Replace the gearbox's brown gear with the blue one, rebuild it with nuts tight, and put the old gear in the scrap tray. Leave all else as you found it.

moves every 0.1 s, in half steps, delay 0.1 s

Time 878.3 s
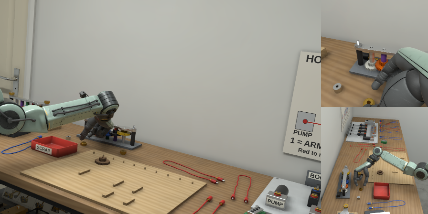C510 R436601613446580524541500591019t520529648i520583650m508552590r486549579e390568520

R494506499506508510500
R496504500504506509500
hold
R500500500
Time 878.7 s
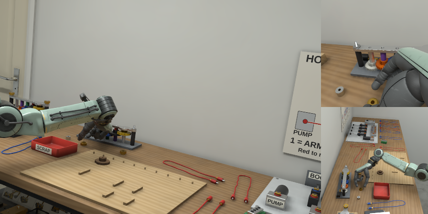C510 R435602613441575530545500589019t520529648i520583650m508552590r486549579e388570518

hold
hold
R500514500
R499528502
R499528502500502500500
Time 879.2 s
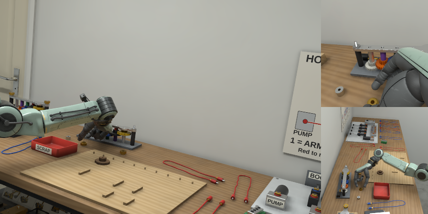C510 R435603613441575530545500589019t520529648i520583650m508552590r486549579e388570518

R500520500
R500512500
hold
hold
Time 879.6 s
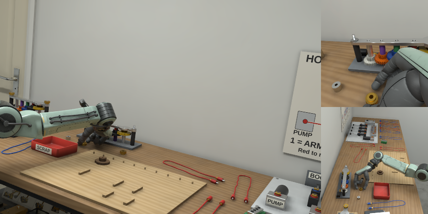C510 R435607613441575530546500589019t520529648i520583650m508552590r486549579e388570518

Rt499503501i500496500
Rt499504500i500495500
Rt499505500i501494500
Rt499506500i501494500
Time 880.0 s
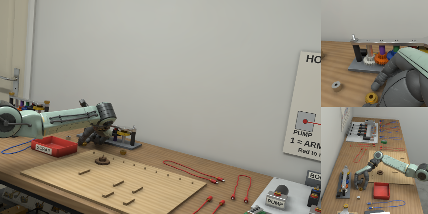C510 R435607613441575530546500589016t521531649i520579650m508552590r486549579e388570518

Ri501494500
Rt498505500i500494500
Rt498506500i500494500
Rt498504499i500497499
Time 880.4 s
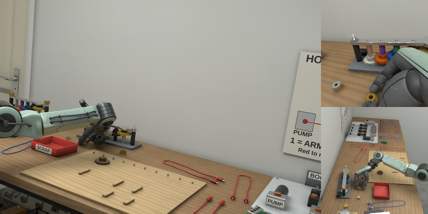C510 R435607613441575530546500589010t521534650i521573651m508553590r486549579e388570518

Rt499508498i501494498m500500498r500500499
Rt500511496i502490496m500499496r500500496
R498498499t499512497
R498488499497500496500t499513497i501489497m500500496r500500496
R498486499495500488500t499509498i501493499m500500496r500500497
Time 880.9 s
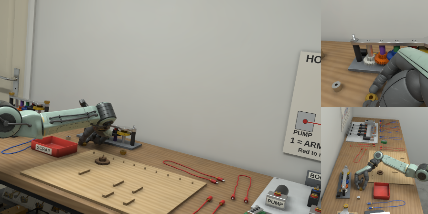C510 R435607613441575530546500589005t521537649i522570650m508552586r486549576e388570518

R497492501491500479500t499503499i500498500m500500496r500501497
R496496503486498472500t499501500i500499500m500500496r500501497
R498496504484498471500t499502499i500498499
R498496504484500471500t500504499i501496499m500501497r500501498
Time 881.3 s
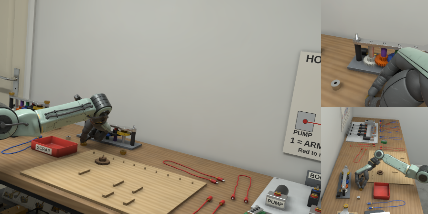C510 R435605613453585524545500589000t520544647i522564649m508552581r486549572e384572519

R497498501483500468500r500501498
R496498500483500468500t500504499i501496499m500501498r500501498
R497500501483500468500m500501498r500501498
R496500503483500468500t499504499i500495498m500501498
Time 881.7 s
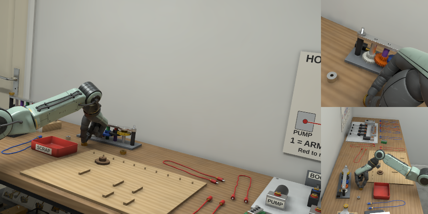C510 R436605613475596513546500589000t521547647i523563648m508553578r486551569e379574520

R496500503483500468500t500504499r500501499
R496502503485500469500t499495502i499506502m500498513r500497511
R496502503485500469500t499496501i499505501m500498513
R497504501483500468500t500501500i500501500m500499508r500498507
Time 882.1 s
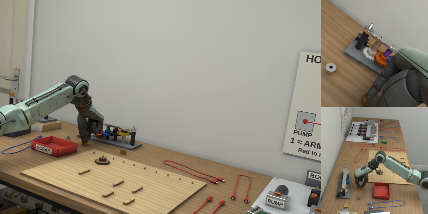C510 R436605613499600501546499589000t520546647i523563648m508553580r486550571e373576522

R497504501482500470500t500506499i501493498m500500497r500501497
R497504501482500470500t500506499i501492498r500500496
R498506504483498468500m500500496r500500497
R496506503483498468500t500505498m500500496r500501497
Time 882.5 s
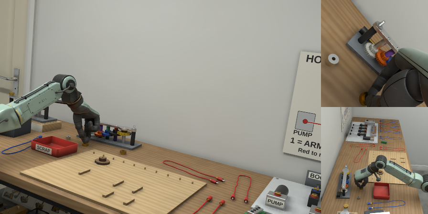C510 R436605612522597488546500589000t521548647i523563649m508552585r486549575e367577524

R497506501483500468500t499496501i499504502m500501506r500500505
R499508502483500468500i500501502
R499508502483500468500i500499501
R497508501485500469500t500501500i500499499m500500501
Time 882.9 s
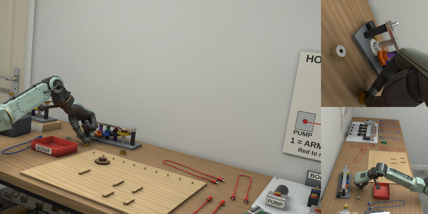C510 R437605612545586477545500589000t520545648i522565650m508552588r486549578e361578525

R497508501484500471500t501506499i501496498m500500498r500500499
R498508499485500473500t501508498i501495498m500499496r500500496
R500506500488500480500
R500508500493500487500m500500496r500500496
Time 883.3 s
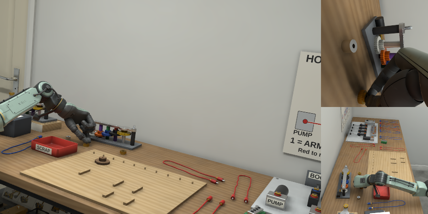C510 R437605612563571468546500589000t520547648i523563649m508553588r486549578e357579525

R500514500t500504499m500500496r500500497
R500514500m500500496r500501497
R501512498m500501497
hold
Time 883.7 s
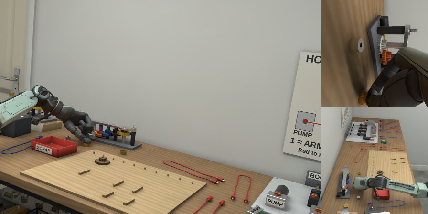C510 R437606612567566466546499589000t518549647i522562649m508552583r486549573e355579525

hold
R499490497498500499500t502503499i501495498m500500499r500501499
R499472497
R500464500499500497500t502504499i501495498m500500497r500501497
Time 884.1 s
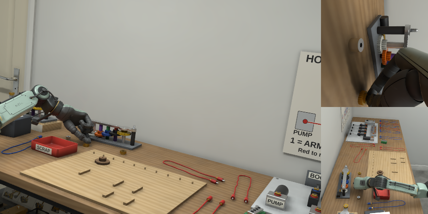C510 R437605612568565465546500589000t519549647i523561649m508553581r486550572e355579525

R500468500499500497500t502506498i501494498m500500497r500501497
R500482500i501493498m500501497
Rr500501498
Rt502507498
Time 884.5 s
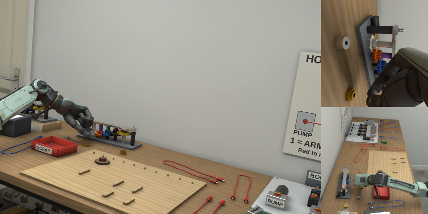C510 R437599612569564465545500589000t519548647i523562650m508554577r486551569e355579526

Rm500500499
hold
Rt501500500i499503501
Rt501482504i498522504m500499504r500499502
Rt499460504i497542503m500498508r500498505
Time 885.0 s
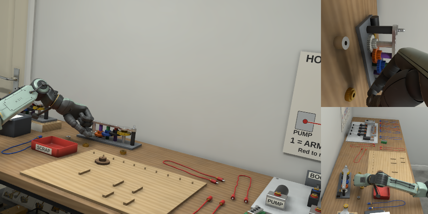C510 R437599612569564465545500589000t519547648i522564650m508554576r486552567e356579526

Rt501451501i497553498m500499510r500497508
Rt501457496i500539495m500500504r500500508
Ri500522495m500500506r500499507
hold
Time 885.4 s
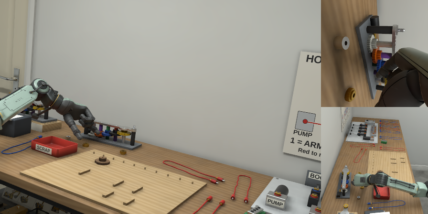C510 R437599612569564465545500589074t520493649i520620650m508553585r486550576e356579526

Ri500503499
hold
Rt500502501i500493502
R500502500t500505501i500490502
Rt500508501i500488501
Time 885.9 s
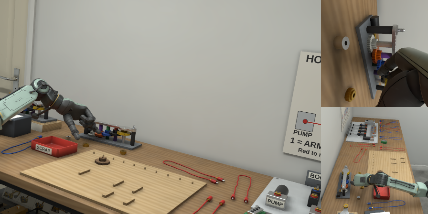C510 R437599612569564465545500589082t520487648i520624649m508552590r486549579e356579526

R500504500t500510501i500489500
Rt500509501i500490500
R500504500t500506500i500490499
Rt500504498i500490493
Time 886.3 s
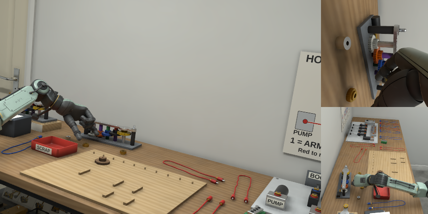C510 R438599612569564465546500589063t520498650i520608650m508552590r486549579e356579526

R500502500t499503498i500490487
R500502500t500506500i502491484
R500504500t500508500i502491488
R500504500t500509495i502491493
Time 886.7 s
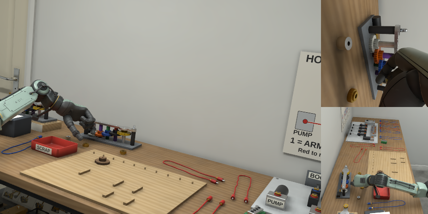C510 R438600612569564465545500589049t519504649i521593637m508552590r486549579e355579526

R500504500t501511488i501497498
Rt501511482i500497499
R500502500t502511485i500499500
R500504500t501509491
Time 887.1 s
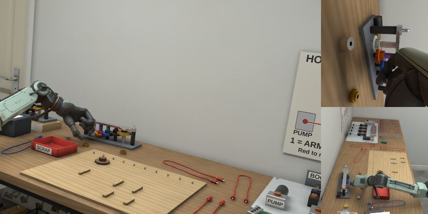C510 R438601612569564465546500589031t521519637i522586630m508552590r486549579e355579526

R500504500t499499503i500497500m500500499
R500504500t500497500i500499500m500501500
Rt501500498
R500502500t501503497i500501500m500500501
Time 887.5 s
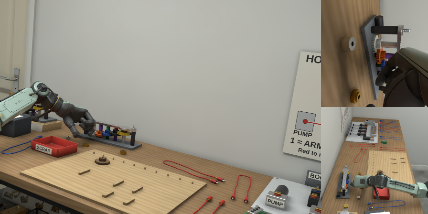C510 R438602612569564465546500589025t521523632i523583630m508552589r486549579e355579526

R500504500t501503499
Rt500501500
R500502500t500502499i500497499m500500498r500500499
R500502500t500502500i500501500m500500499r500500501
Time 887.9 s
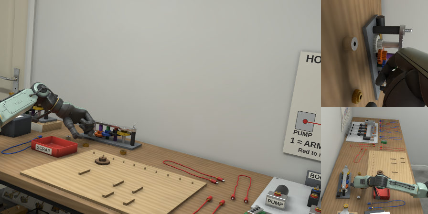C510 R438602612569564465545500589023t522526629i523584630m508552590r486549579e355579526

R500504500t500502500i500499500r501500500
R500504500i500502501m500500501r500500501
hold
R500502500
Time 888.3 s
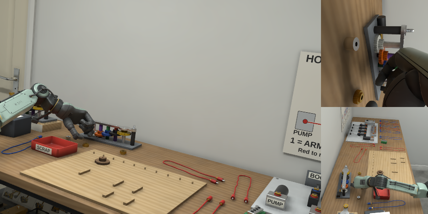C510 R438603612569564465546500589020t523528629i523583630m508552589r487549580e355579525

R500504500
R500504500
R500502500
R500502500
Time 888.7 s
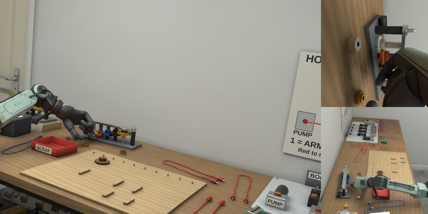C510 R438604612569564465546500589021t523529629i523584631m508553590r486549580e355579525

R498504499
R498504499
R500502500
hold
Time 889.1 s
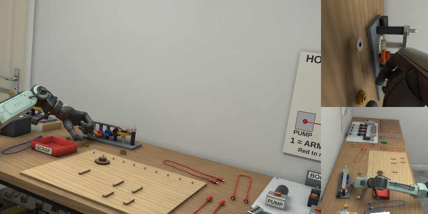C510 R437605612569564465545500589021t523529629i523584631m508553590r486549580e355580525

hold
R506506489
R512512479
R510518482
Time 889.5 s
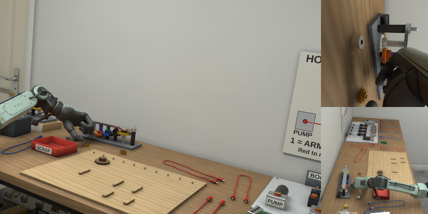C510 R438606610569564465546500589021t523529629i523584631m508553590r486549580e355580524

R508522490
R505520496
R500514500
R499508502
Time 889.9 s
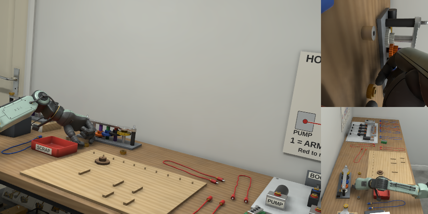C510 R440610608569564465546500589021t523529629i523584631m508553590r486549580e355581522

R500502500
hold
hold
Rt500503500i500496500
Rt500505500i500495500
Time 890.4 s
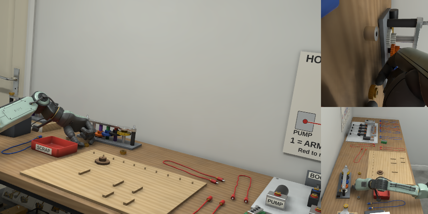C510 R440611609569564465545500589020t522529629i523584631m508553590r486549580e355581522

Ri500495500
Ri501495500
Ri501495500
Rt500501500i501495500
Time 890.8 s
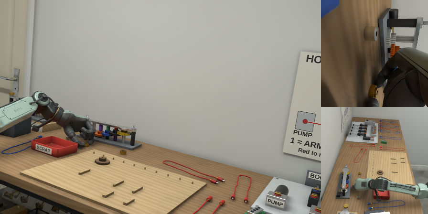C510 R440610609569564465545500589012t522534629i523578631m508553590r486549580e355581522

Rt500503500i500495500
Rt500504500i500499500
Rt500500499i500499499r500500499
R500502500t501502498i501496498m500500497r500500497
R500502500i501496498m500499496r500500496
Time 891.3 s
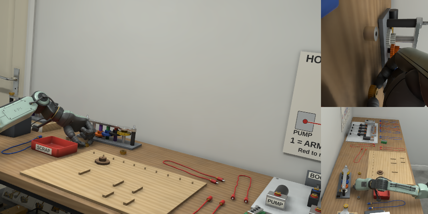C510 R440610609569564465545500589010t522535629i524575631m508553590r486549579e355581522

Rt500502500r500500496
Rm500500496r500500497
Rm500500496r500500497
Rt500502499i500496499m500500496r500500497
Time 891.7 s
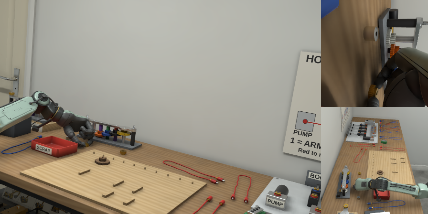C510 R439610609569564465546500589009t522536629i524574630m508552584r486549575e355581522

Rt500503498m500500496r500501497
R500500500i501495498m500500496r500501497
R500496500m500500497r500501497
R500494500t501502499i501496498m500501497r500501497
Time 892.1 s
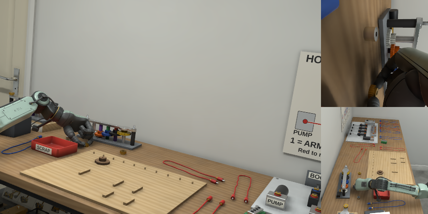C510 R439610608569564465545500589008t522536628i524574631m508552579r486550571e355581522

R500490500t501500500i500497499m500501499r500501499
R500492500i500498500m500501502r500500502
Ri500499500m500500503
R502498501t499502499i500498499m500500503r500499503
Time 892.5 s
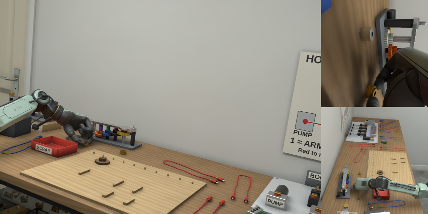C510 R439609608569564465545500589008t523536629i524573630m508553579r486550570e355581522

hold
hold
R500492500501500503500
R500486500502500505500
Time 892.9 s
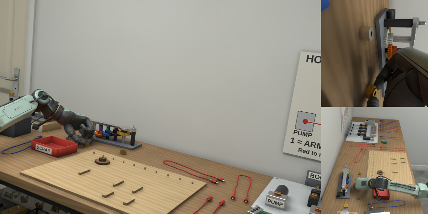C510 R440609609568564465545500589008t522536629i524573630m508553581r486550572e355581522

R500490500507500513500
R503494499513500523500
R503496499514500528500m500500501r500500501
R503498499515500531500
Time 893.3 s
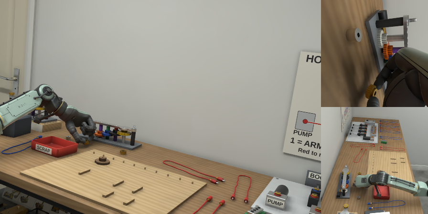C510 R440607609560574470545500589008t522536629i524573630m508553581r486550572e357580522

R504498500517500532500
R504498502517500532500t500503499i501497499r500500499
R502498501516500534500i501496499m500500498r500501498
R504498500516500534500m500500497r500501497
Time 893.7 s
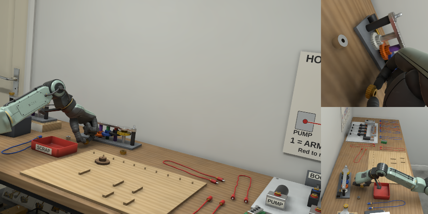C510 R439608609540590480545500589008t522536629i524573630m508553582r486550573e362579522

R505498498518500533500t500504498m500500497r500501497
R505500498517500532500i500496498m500501497r500501497
R504500500517500532500t500505498i500495498
R504500500517502532500m500501498
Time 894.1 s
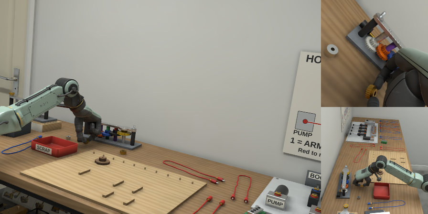C510 R439608610516598492545500589008t522536629i524573631m508554578r486551569e368577522

R504502497516502534500
R504500500517500532500t501504498i501496499
R504502500517500532500t501505498
R504504500517500532500i501495498
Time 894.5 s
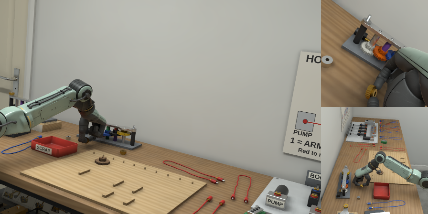C510 R439608611491600504545500589008t522536629i524572631m508554576r486551568e375575521

R504502500517500532500r500500499
R505502498517500532500
R504504497517500532500t500503498i500497499m500499501r500500501
R504504500517500532500m500499503r500499503
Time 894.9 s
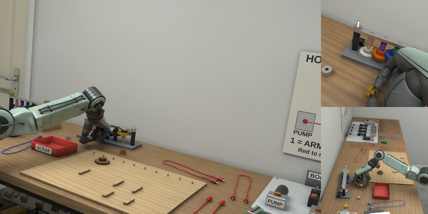C510 R438609611467593516545500589008t522536629i524572631m508554576r486551567e381573519

R504504500516500529500
R503504499513502526500t500504498m500500502
R503502499510502519500i501496498
R500502500507500513500
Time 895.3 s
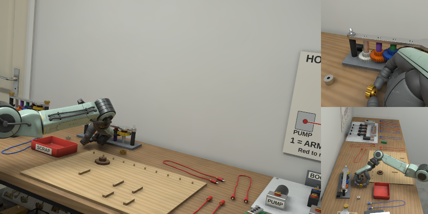C510 R438609612448582526546500589008t522536629i524573631m508553579r486550570e387570518

Rt500503499i500497499r500500501
Rm500499502
Rr500499502
hold
hold
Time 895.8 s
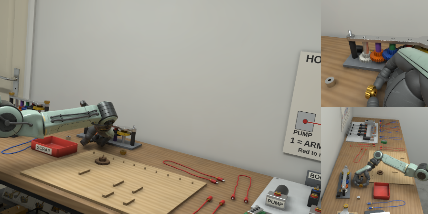C510 R438609612445579528545500589007t522536629i524572631m508552581r486550572e389570518

R501502498501496503500
R501506498502492505500
R502508496502490505500
R500508496503490504500
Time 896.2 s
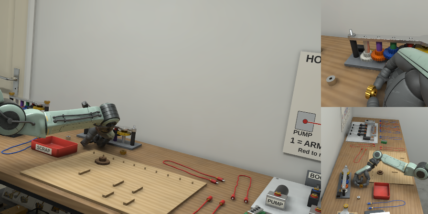C510 R438610611442577526542500591007t522536629i524572631m508552581r486549573e390568519

R499508497503494504500
R498508499
hold
Rt501504498m500501499r500501499
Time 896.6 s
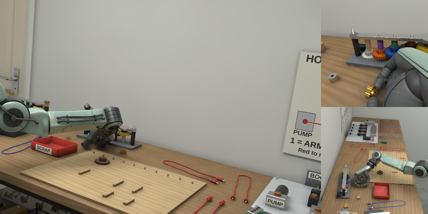C510 R438611611440576525538499592007t522536629i524572631m508552581r486549572e393566520

Ri501496498m500501498r500501498
Rt501505498m500501497r500501498
Rt500504498m500500498
Rt500501500i500499500m500500501r500499500
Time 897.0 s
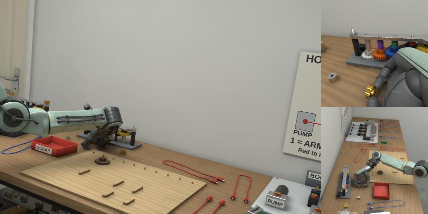C510 R438611611440576525538499592008t523536629i524572631m508554579r486550571e393566520

Rt500499500i500501500r500499501
hold
Rt500499500i500501500
Rt500499500i500501500
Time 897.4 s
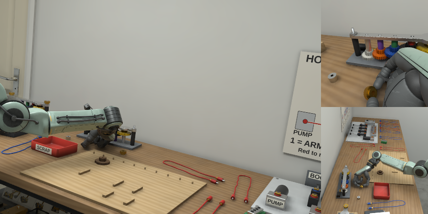C510 R438611611440576525538499592009t522535629i524573631m508553580r486549571e393566520

Rt500497500i499503500
Rt500494500i499508499m500499503r500500503
Rt500492500i499510500m500499506r500501505
Rt500495500i499508500m500500507r501500506
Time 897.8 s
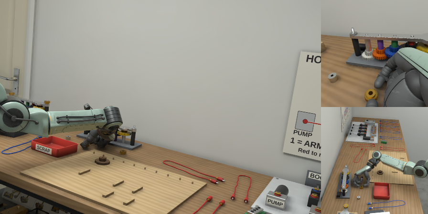C510 R438611611440576525538499592017t522530629i523579631m508553582r486549573e393566520

Rt500499500m500500505r501501506
R499508502m500500503r501500506
Rm500500502r500500506
R491508504496500498500r500500506
